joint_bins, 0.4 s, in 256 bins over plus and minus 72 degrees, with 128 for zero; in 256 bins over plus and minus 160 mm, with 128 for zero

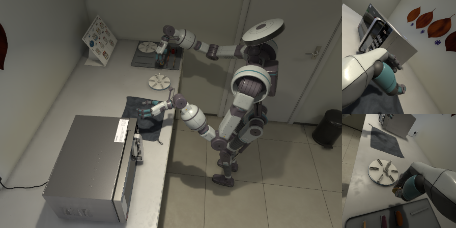R joints 67 26 -29 85 72 -93 -37, 772 -135 115, 0 0 -100, 30 95 0, 0, tips 21 49 153, 34 67 155, 9 69 154. L joints 22 12 16 131 -19 -69 101, 648 480 191, 97 0 -26, 0 -100 0, 56, tips 21 -20 153, 34 -96 154, 9 -96 154. Torso joints 538. Base. Camera 40 1543 1439, 24 -64 -73, -93 -37 2

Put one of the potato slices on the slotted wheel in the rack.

137 114 120 112 133 123 108 0 128 128 128 128 128 128 128 128 128 128 128 128 128 128 128 128 120 128 128 128 128 128 128 128 128 128 128 128 128 128
